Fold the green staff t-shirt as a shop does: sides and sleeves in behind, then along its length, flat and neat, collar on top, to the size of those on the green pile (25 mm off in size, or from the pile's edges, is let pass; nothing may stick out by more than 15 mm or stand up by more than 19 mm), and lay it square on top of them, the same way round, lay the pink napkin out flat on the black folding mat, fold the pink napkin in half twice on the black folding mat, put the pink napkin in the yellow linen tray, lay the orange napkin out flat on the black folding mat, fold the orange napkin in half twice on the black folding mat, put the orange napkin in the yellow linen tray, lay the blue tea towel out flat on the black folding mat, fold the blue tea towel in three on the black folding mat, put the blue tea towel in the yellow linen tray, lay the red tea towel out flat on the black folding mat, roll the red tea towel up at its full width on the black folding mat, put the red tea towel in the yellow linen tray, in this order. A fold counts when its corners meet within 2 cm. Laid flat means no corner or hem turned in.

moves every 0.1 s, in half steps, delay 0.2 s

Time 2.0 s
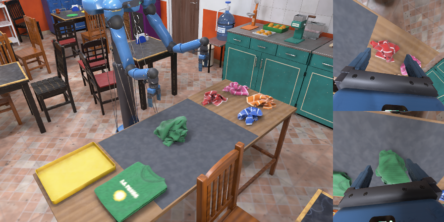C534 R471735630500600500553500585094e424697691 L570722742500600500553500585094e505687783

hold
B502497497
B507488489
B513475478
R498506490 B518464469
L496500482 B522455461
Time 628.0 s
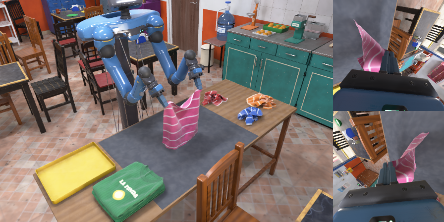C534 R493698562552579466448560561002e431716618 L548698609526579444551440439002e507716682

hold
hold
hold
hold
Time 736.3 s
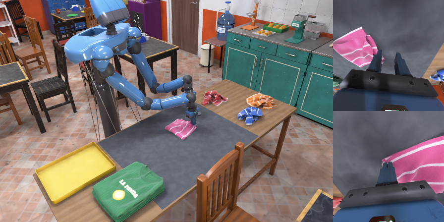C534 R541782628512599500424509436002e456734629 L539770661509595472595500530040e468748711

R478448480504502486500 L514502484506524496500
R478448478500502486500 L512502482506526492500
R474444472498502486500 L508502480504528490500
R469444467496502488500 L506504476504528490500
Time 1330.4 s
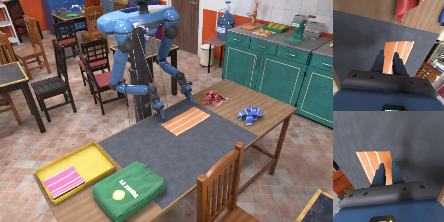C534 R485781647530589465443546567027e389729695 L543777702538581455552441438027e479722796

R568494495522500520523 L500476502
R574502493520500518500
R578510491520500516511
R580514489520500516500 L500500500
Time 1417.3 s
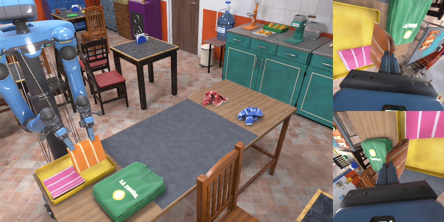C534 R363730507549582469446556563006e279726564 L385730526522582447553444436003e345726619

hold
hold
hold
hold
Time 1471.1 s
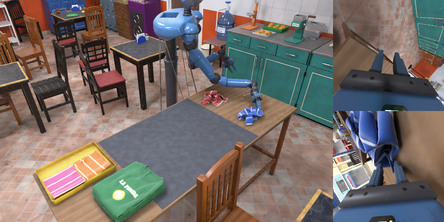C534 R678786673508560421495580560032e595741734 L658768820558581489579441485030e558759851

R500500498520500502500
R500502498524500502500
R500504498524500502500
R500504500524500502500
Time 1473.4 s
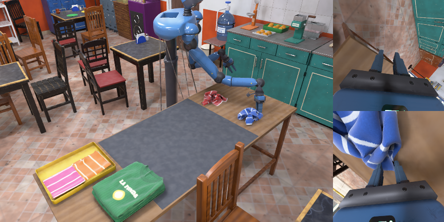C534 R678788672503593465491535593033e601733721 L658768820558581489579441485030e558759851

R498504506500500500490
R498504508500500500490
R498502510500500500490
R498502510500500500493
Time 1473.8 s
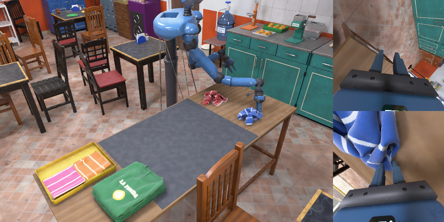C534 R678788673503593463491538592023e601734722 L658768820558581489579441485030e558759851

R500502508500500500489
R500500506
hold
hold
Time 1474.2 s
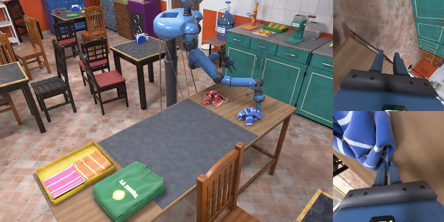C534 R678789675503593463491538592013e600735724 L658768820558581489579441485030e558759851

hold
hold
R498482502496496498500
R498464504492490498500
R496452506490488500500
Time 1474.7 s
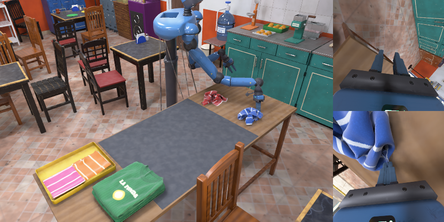C534 R678789675503593463491538592002e600735724 L658768820558581489579441485030e558759851

R494446506492488500500
R494446508492484498500
R492452508492480498500
R490454508492478498500
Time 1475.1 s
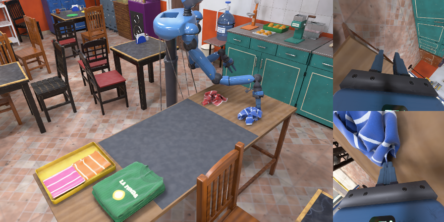C534 R677779676508590458484543589002e597738726 L658768820558581489579441485030e558759851

R490454510492478496500
R488456510492478496500
R486456510492478498500
R486456510492478498500
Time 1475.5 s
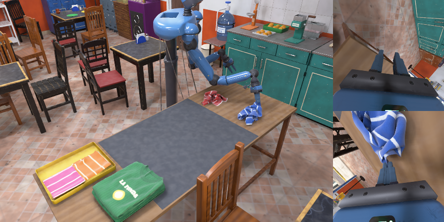C534 R675769679517587454471549582002e592742728 L658768820558581489580441485030e558759851

R486456510492478498500
R486456510492478496500
R488454512492476496500
R488450514492476496500
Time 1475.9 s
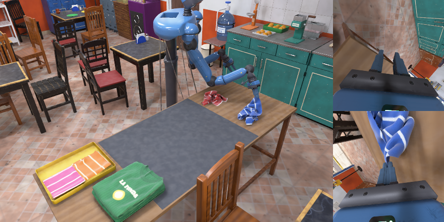C534 R672759681527584453459554573002e588746730 L658768820558581489579441485030e558759851

R484446518492478492500
R480442520492478492500
R478438518492478492500
R476434516492478492500
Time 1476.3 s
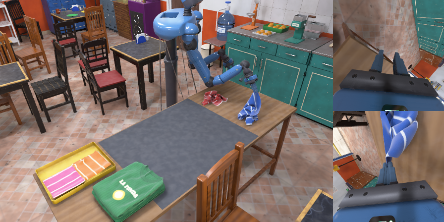C534 R669748684539579454450561562002e584748731 L658768820558581489579441485030e558759851

R476436518492478492500
R478444518492478492500
R482454516492478490500
R488466512492478490500
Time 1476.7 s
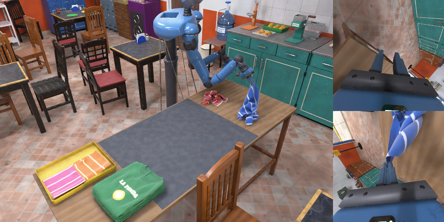C534 R664734688552574457444568548002e581749731 L658768820558581489579441485030e558759851

R494476508494478492500
R498488504496486496500
R500496500
hold
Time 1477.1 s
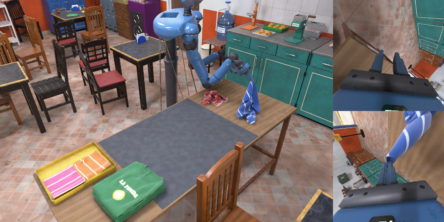C534 R661726691564568463442574535002e579750730 L658768820558581489579441485030e558759851

hold
hold
hold
hold
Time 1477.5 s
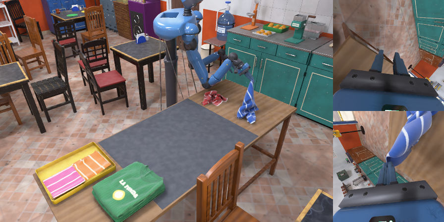C534 R661725691565567464442574533002e578750730 L658768820558581489579441485030e558759851

hold
hold
hold
hold
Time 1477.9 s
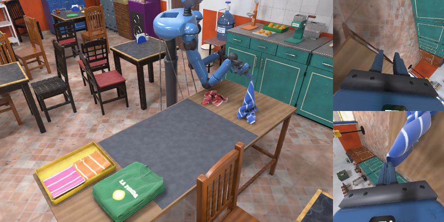C534 R661725691565567464442574533002e578750730 L658768820558581489579441485030e558759851

hold
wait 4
R500496500500498498500
R504484504498490496500
R508468510496484494500
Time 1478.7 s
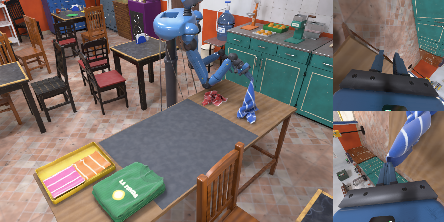C534 R661725691565567464442574533002e578750730 L658768820558581489579441485030e558759851

R512446514498480494500
R516430518498478494500
R518428520496478494500
R520434524496478492500
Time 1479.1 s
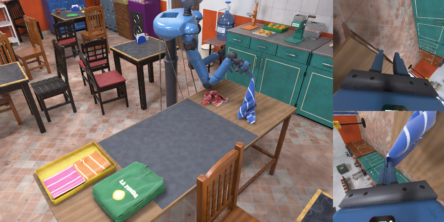C534 R662718693571564470442577526002e581748727 L658768820558581489579441485030e558759851

R521442532498480492500
R527448542500484494500
R535452557500484496500
R539456569500484496500
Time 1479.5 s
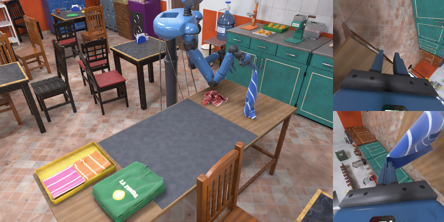C534 R667704699578559480443581515002e591742723 L658768820558581490579441485030e558759851

R541460575500484496500
R541462577500484494500
R539466573498484494500
R533470565498486494500
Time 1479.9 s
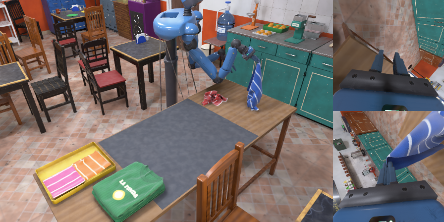C534 R675694713581557490443582508002e601735727 L658768820558581490579441485030e558759851

R525478550500486494500
R517486534500486496500
R510492516500490498500
hold
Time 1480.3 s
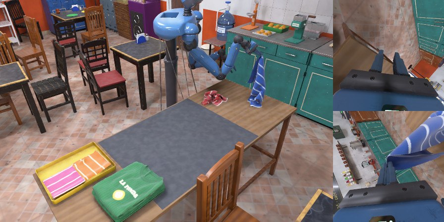C534 R683688727584554498446584501002e606731733 L658768820558581490579441485030e558759851

hold
R498500500
hold
hold
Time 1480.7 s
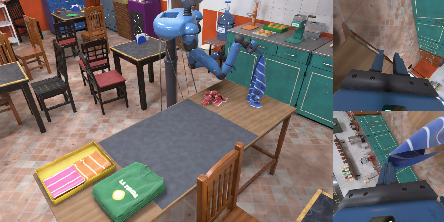C534 R684687729585553502447585499002e607731733 L658768820558581490579441485030e558759851

hold
hold
R500498500
R500492500e500494500 L500492500e500492500
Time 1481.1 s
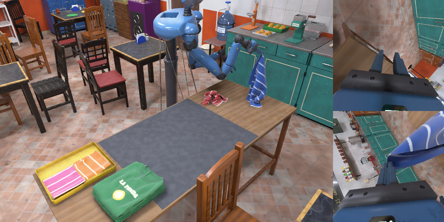C534 R684687729585553502447585499002e607731733 L658768820558581489579441485030e558759851

R500480500e498482500 L500482500e500482500
R498470500e498472500 L498470500e498470500
R498462500e500464500 L498462500e500462500
R498452500e504456500 L500452500e504460498
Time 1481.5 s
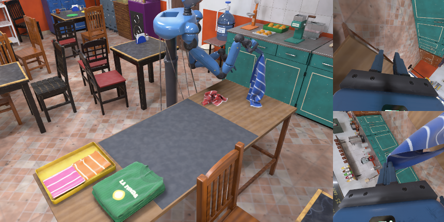C534 R684685729585553502447585499002e607729733 L658766820558581489579441485030e559757851

R500446500e508450498 L500446500e506460498
R500452500e504456500 L500452500e504460498
R500460500e500460500 L500460500e500460500
R500460500e498462500 L500462500e498460500
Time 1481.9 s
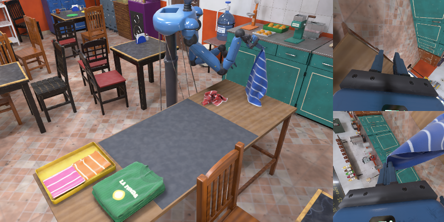C534 R684675729585553502447585499002e608719732 L658755820558581489579441485030e559749851

R498458500e500460500 L498460500e498458500
R498460500e498462500 L498460502e498458500
R500460500e498462500 L500460502e498460500
R500458500e500460500 L500458500e500460500
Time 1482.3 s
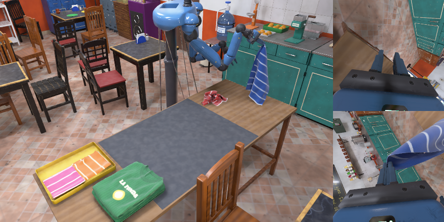C534 R684666729585553502447585499002e608710732 L658746820558581489579441485030e559740851

R500458500e500460500 L500458500e500460500
R500458500e500460500 L500460500e500460500
R498458500e500460500 L500460500e500460500
R498460502e498462500 L500462500e498460500
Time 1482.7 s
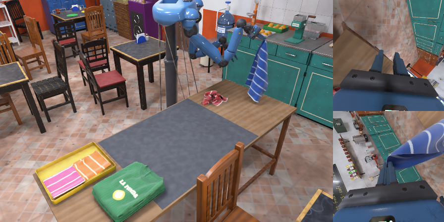C534 R684657729585553502447585499002e608701732 L658737820558581489579441485030e559731851

R500462502e498462502 L498460500e498460500
R500460500e498462500 L498460500e500460500
R500460500e498460500 L500460500e500460500
R500462500e496462500 L500462500e498460500
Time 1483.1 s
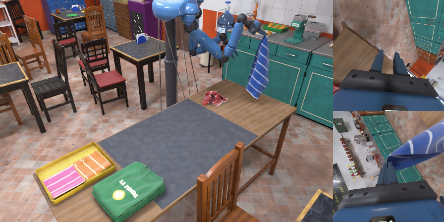C534 R684648729585553502447585499002e608692733 L658728820558581489579441485030e559722851

R498470500e492468502 L500470500e494460502
R498480500e492478502 L500480500e494470502
R500490500 Le498486502
R500496500
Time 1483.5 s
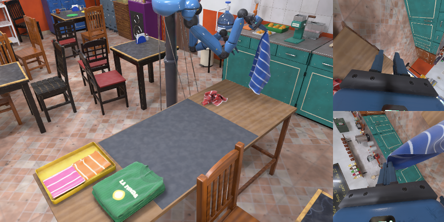C534 R684640729585553502447585499002e607684733 L658721820558581489579441485030e559713851

L500498500
hold
hold
hold
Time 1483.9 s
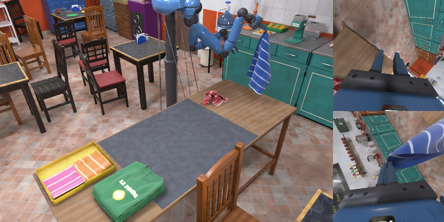C534 R684639729585553502447585499002e607683733 L658720820558581490580441485030e558711851

hold
hold
hold
hold
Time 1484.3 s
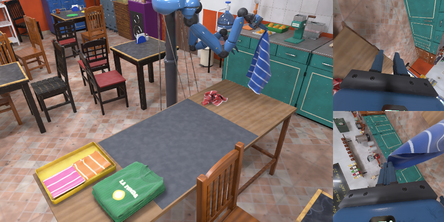C534 R684639729585553502447585499002e607683733 L658720820558581489579441485030e558711851

hold
hold
hold
hold
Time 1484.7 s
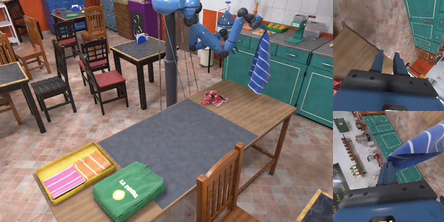C534 R684639729585553502447585499002e607683733 L658720820558581489579441485030e558711851

hold
hold
hold
hold
